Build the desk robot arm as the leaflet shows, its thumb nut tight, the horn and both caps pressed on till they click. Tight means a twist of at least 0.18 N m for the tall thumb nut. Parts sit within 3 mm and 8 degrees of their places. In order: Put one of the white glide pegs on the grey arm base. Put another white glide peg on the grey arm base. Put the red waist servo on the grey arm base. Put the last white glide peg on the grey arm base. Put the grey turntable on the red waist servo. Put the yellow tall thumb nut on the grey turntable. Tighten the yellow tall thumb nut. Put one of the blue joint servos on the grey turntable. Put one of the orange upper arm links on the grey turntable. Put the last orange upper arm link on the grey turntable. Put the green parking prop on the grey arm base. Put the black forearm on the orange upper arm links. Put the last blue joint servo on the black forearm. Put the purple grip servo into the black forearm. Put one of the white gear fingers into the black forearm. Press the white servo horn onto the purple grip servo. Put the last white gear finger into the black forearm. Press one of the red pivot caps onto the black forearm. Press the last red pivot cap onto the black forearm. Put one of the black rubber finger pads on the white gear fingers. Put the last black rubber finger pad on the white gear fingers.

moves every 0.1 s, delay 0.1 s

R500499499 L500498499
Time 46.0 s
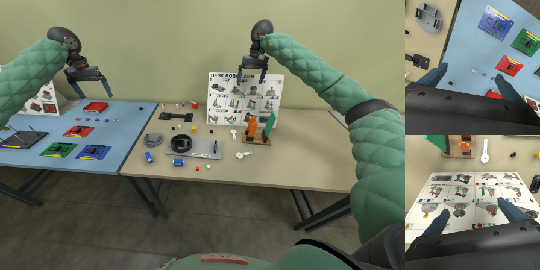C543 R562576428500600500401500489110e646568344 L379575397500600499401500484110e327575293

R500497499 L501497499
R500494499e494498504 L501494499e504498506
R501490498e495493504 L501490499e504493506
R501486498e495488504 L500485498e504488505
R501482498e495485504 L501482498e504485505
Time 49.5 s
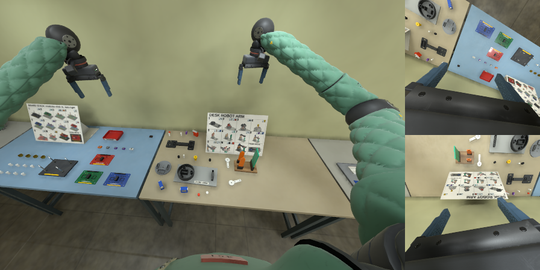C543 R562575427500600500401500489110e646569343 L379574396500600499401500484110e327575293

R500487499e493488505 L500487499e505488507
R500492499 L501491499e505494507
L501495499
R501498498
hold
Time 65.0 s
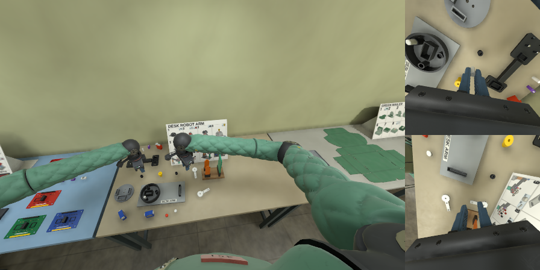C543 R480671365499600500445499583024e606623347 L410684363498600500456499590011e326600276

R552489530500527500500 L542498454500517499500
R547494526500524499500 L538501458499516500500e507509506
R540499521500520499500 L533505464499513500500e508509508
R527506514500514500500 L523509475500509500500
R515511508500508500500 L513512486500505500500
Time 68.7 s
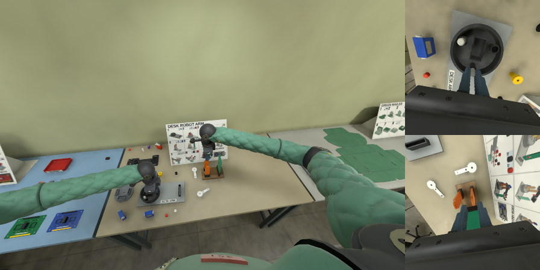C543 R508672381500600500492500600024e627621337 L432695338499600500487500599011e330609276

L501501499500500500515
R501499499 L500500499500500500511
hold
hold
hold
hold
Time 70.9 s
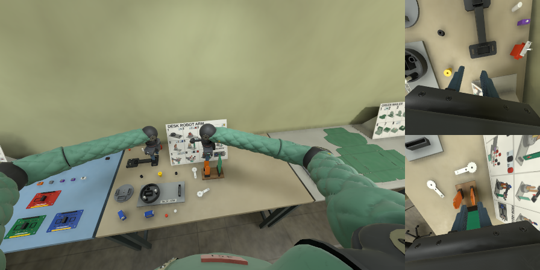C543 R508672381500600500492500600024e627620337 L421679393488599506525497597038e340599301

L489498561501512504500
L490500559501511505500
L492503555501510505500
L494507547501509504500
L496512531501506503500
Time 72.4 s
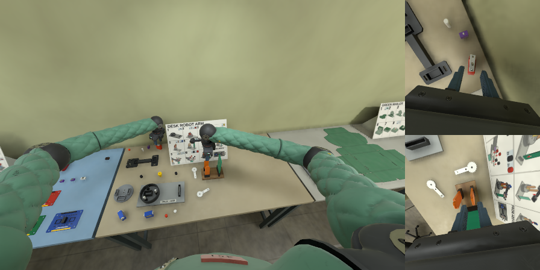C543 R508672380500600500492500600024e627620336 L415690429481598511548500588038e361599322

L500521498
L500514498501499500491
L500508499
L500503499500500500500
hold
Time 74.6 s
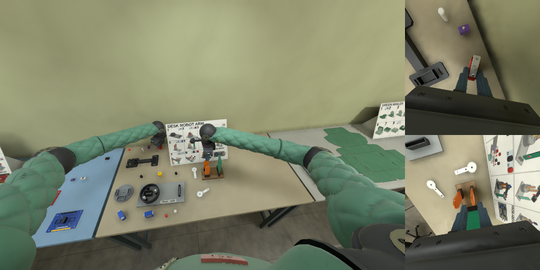C543 R508672380500600500492500600024e627620336 L415697429481598511546499589019e364604321

L500484482503482496500
L501487476503475495500e490503489
L501488473503470494500
L501490472503469493500
L501492471503468494500
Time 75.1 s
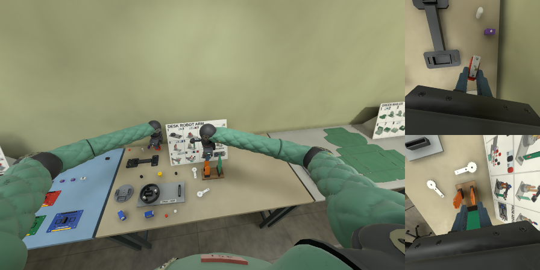C543 R508672380500600500492500600024e627620336 L416691418485598510508492599019e356604315

L501491471503467494500
L501491470503467494500
L501492470502467494500e489508483
L502493470501466493500e491508484
L502493472501466493500
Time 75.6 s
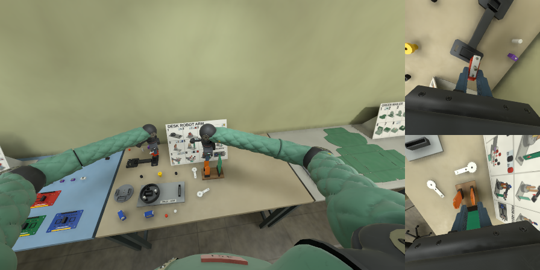C543 R508672380500600500492500600024e627620336 L417687403491599508451489586019e347608303

L502494471501468494500
L502494470500467494500
L502494470500467494500
L501495470499467495500
L501494470499467495500e493508482
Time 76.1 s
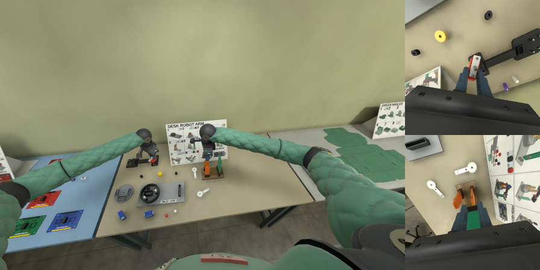C543 R508672381500600500492500600024e627621336 L418685389498600506410496544019e340612291

L501494471499467495500e492506482
L502495471498467495500e493507482
L501496470498466494500e494508480
L501496470498467494500e494508479
L501496470497467495500e494506480
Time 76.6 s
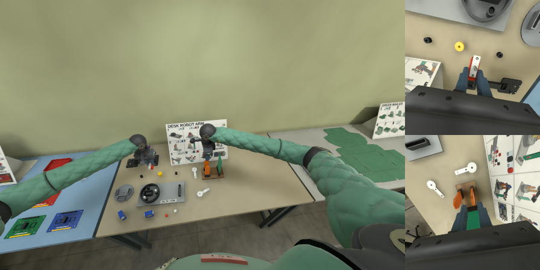C543 R508672381500600500492500600024e627621337 L419683375505600504401506486019e334615279

L502495470496467495500
L501495472496467496500
L502496472496467496500
L502497471496466495500
L502497471495467495500
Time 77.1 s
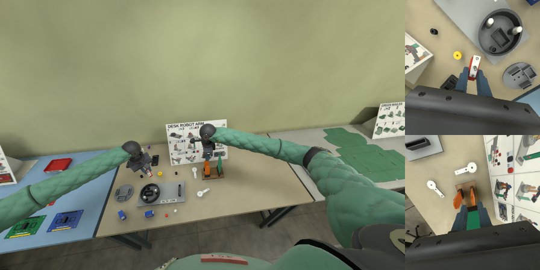C543 R508672381500600500492500600024e627621337 L419681361512599502427510432019e330617266

L502498470494468496500
L503499468494467496500e494501480
L503501469494468496500
L501501471494468496500
L502502474494471496500
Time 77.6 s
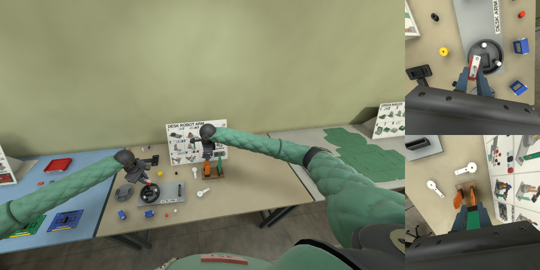C543 R508672381500600500492500600024e627621337 L419681348518598501477506403019e326617254

L502504477494474497500
L503508483496482498500
L502511489497488499500
L502509494
L501504497
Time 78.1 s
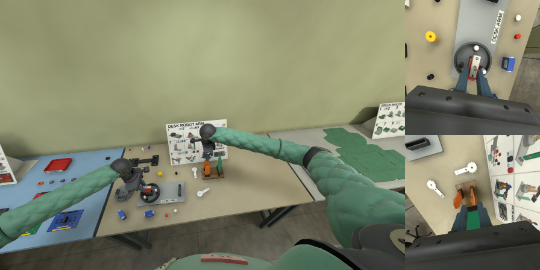C543 R508672381500600500492500600024e627621337 L419686340522598501512498401019e324618245

L501501499
hold
hold
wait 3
L502498500
hold
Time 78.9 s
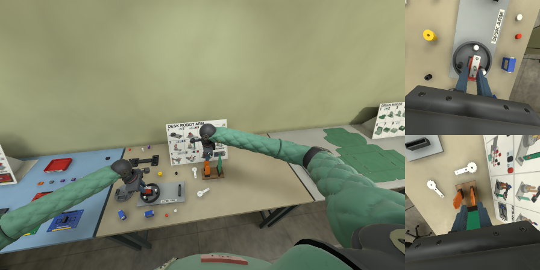C543 R508672381500600500492500600024e627621337 L419687339522598501511498401019e325619244

hold
hold
L501500499501499499500
L501501499501498499500
hold
hold
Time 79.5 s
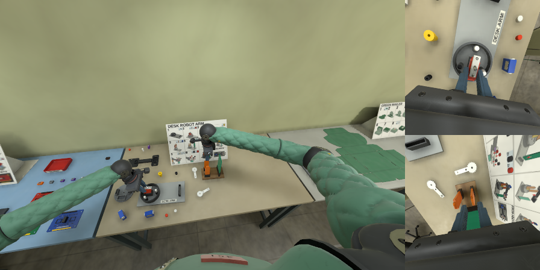C543 R508672381500600500492500600024e627621337 L420687340523597502513499401019e325619244

hold
L501500499
L500502499
L500504499
L500504499
L501504498
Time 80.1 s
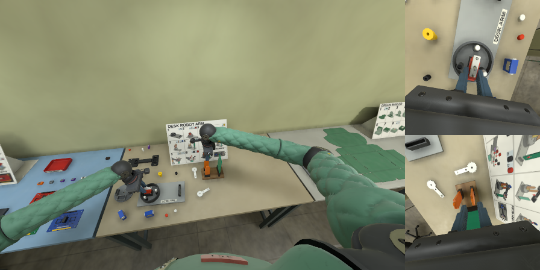C543 R508672381500600500492500600024e627621337 L419689340523597502513499401019e325619244

L501504498
L501505499
L501505499499500500500
L501504499
L501504499
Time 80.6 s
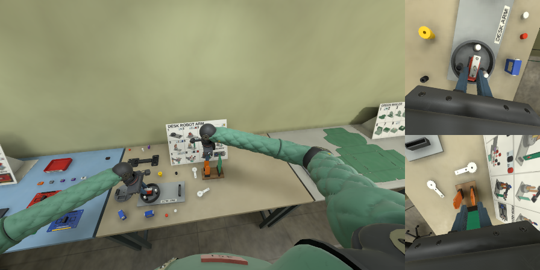C543 R508672381500600500492500600024e627621337 L419692340523597501513498401019e325620243

L501504499
L501504499
L501504499
L501504499
L501503499
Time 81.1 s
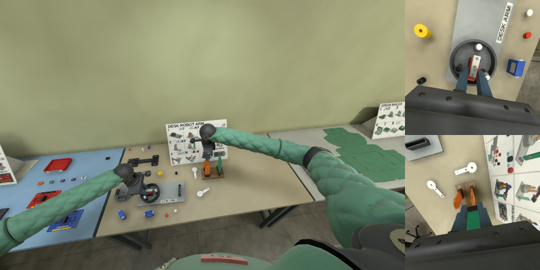C543 R508672381500600500492500600024e627621337 L419695340523597501513498401019e326622243

L501502499
hold
hold
L501500499500500500514
L501500499500500500511
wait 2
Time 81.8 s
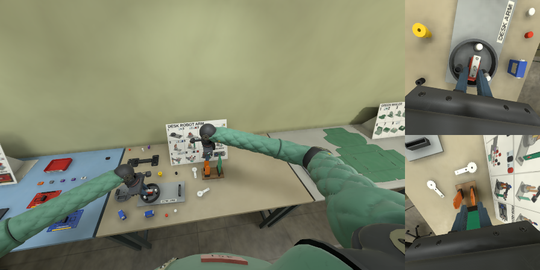C543 R508672381500600500492500600024e627621337 L419696340523597501513498401023e326622243

hold
hold
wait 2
L501491499
L501483499
L500471500e495490507
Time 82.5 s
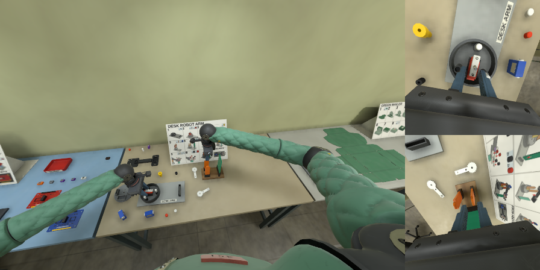C543 R508672381500600500492500600024e627621337 L419694339523597501513498401030e326622243

L499466503501502501500e495488510
L492470520502507503500
L486479537504513504500
L481488550505517506500
L479493554506518507500
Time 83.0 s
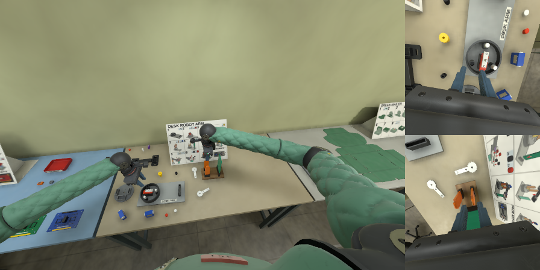C543 R508672382500600500492500600024e627621338 L415682350519598503501503400030e325617249

L478497555506519508500
L477499556506519508500e513501538
L479501555505519508500e515501540
L479501556505519508500e517501541
L480503554504519508500e519503540
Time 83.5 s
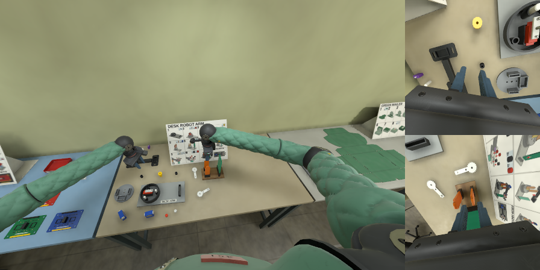C543 R508672381500600500492500600024e628621337 L404682378508599507467509406030e330617266

L479504555504519509500e520501540
L479505556504519509500e522501542
L480506556504519509500e523500542
L479507555503519509500e525499542
L480508551502518509500e526499541
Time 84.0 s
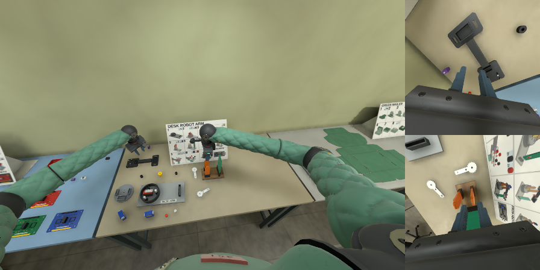C543 R508672381500600500492500600024e627620337 L394685406497599512436507423030e338617284

L483510545502515508500e526500537
L487513536502512507500
L492515523502508505500
L495515510501504503500
L498511502501502501500
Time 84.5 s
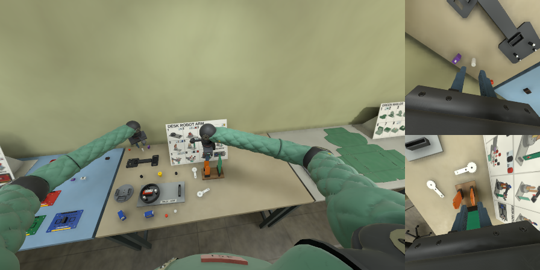C543 R508672380500600500492500600024e627620336 L386692424489598515421500439030e347616297

L499505499
hold
hold
hold
L501507499
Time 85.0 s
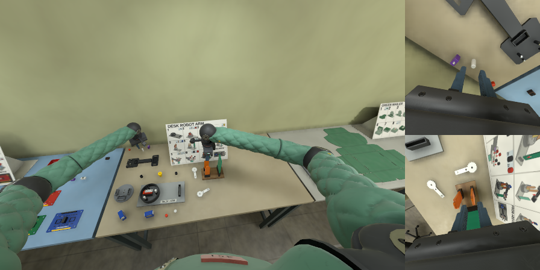C543 R508672380500600500492500600024e628620336 L386695424489598516420501440030e349617298

L500515498
L500518498
L500514498500500501491
L501508498
L502502498
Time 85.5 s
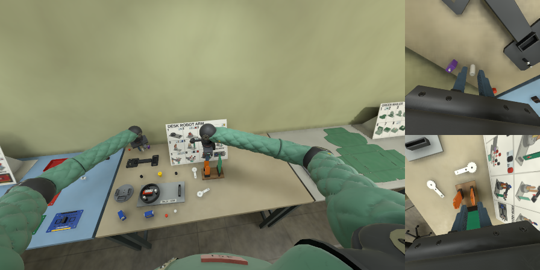C543 R508672380500600500492500600024e627620336 L386702424488598516420500440021e351620298

L501499499
hold
L501498499500499500479
hold
L501498499500500500500
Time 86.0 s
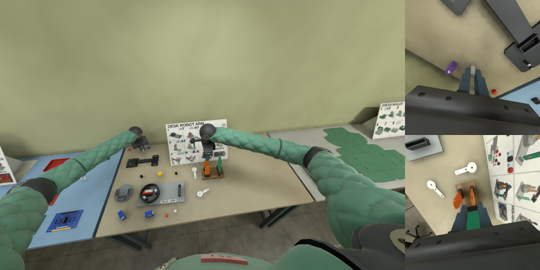C543 R508672380500600500492500600024e627620336 L386703424488598516420500439011e351621298

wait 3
L500491498
L501485495
L505480485e494493498
L512480473
L516480462
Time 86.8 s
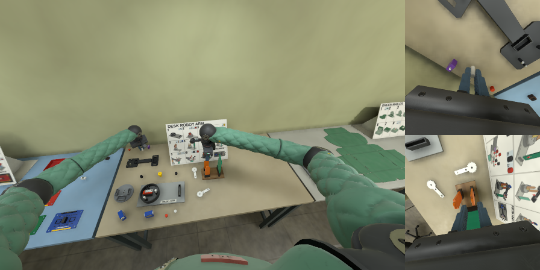C543 R508672380500600500492500600024e627620336 L386699421488598516420500440011e348619296

L520482454
L522484451
L523486449e485498479
L524488448e486497480
L524490448e488499480
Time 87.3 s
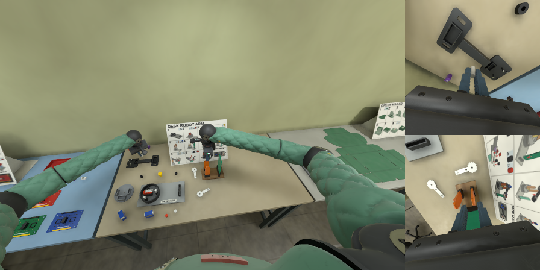C543 R508672381500600500492500600024e628621337 L396690400488598517420500440011e338616283

L525491446e490500480
L524491445e490500480
L524492445e491500480
L524493445e492501481
L522494446e494501482
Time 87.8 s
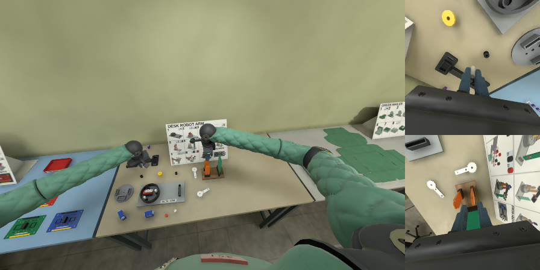C543 R508672381500600500492500600024e627620337 L408686373488598516420500440011e330614270

L521497449e495502484
L520501454
L518505462
L513509474
L508511486
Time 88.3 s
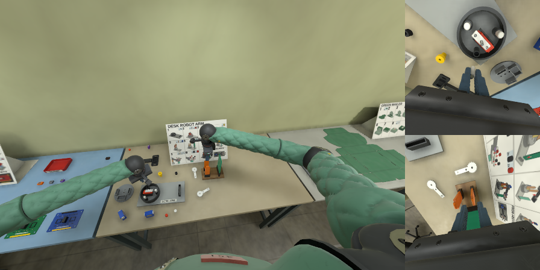C543 R508672381500600500492500600024e627621337 L418686349488598516420500440011e327615261

L504509494
L502505497
hold
hold
hold
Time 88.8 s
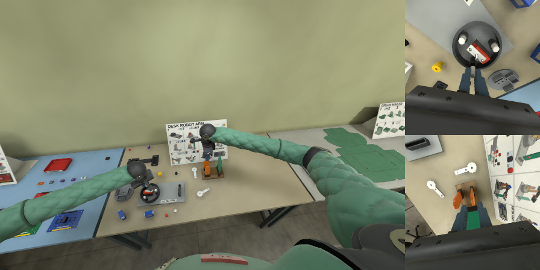C543 R508672381500600500492500600024e627621337 L419690345488598516420500440011e327617259

L501500499
L501502500500500499500
L501504500
L502504499
L502505499
L502504499
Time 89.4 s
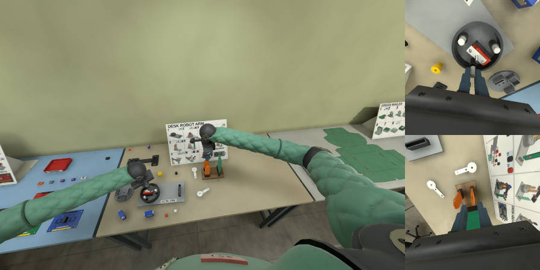C543 R508672381500600500492500600024e627621337 L419692346489598516420501440011e328618259

L501504499
L501504499
L501505499
L502507499
L502504499
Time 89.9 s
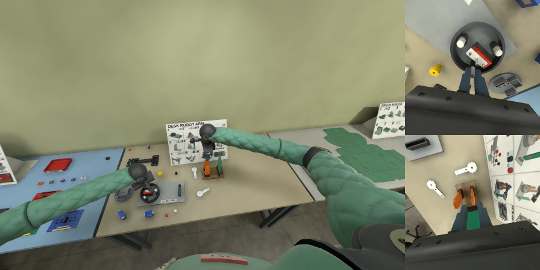C543 R508672381500600500492500600024e627621337 L419695346489598516420501440011e328619259

L502503499
hold
hold
hold
L502500498500500500515
L502499499500500500511
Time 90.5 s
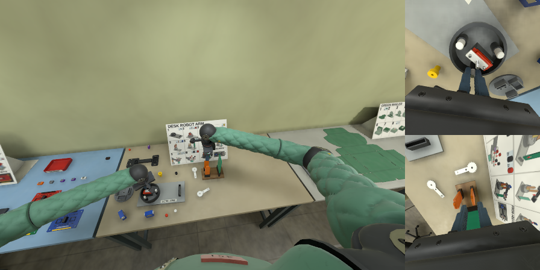C543 R508672381500600500492500600024e627621337 L420696346489598516420501440011e329620259

hold
hold
hold
hold
hold
hold
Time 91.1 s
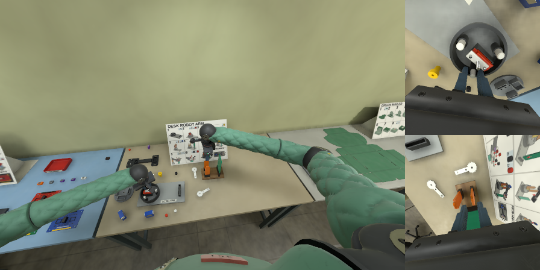C543 R508672381500600500492500600024e627621337 L420696346489598516420501440022e329620259

L501491498
L499483498500501500500e497492505
L492474498499504500500e491483503
L482472497497508499540
L466478495494514499540
L453489493491520498540
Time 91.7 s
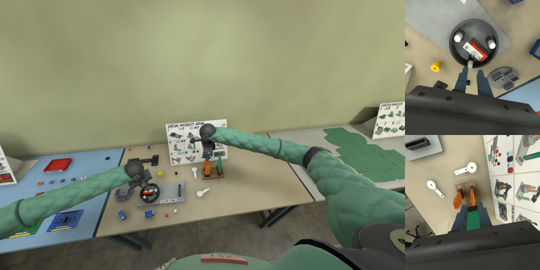C543 R508672381500600500492500600024e627621337 L416688345490598515417500444023e325613258

L444499491490523497540
L444504491491523496540
L451511492493521496500
L460517493494518497500
L475521495496511498500
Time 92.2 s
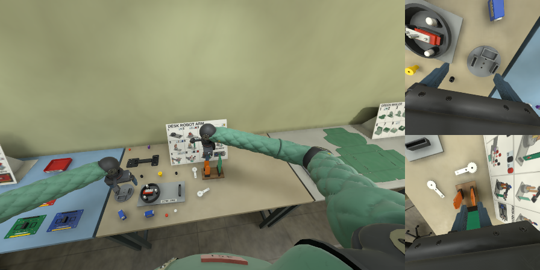C543 R509672381500600500492500600024e628621337 L390687342499600502402499478103e315596246

L489519498498505499500e502504505
L497512499
L500505499
hold
hold
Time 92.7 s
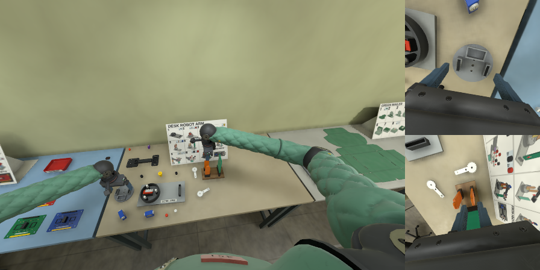C543 R509672381500600500492500600024e628620337 L382696340501600498401501489103e315596245

hold
hold
L500507500501500501500
L500516500
L500520499
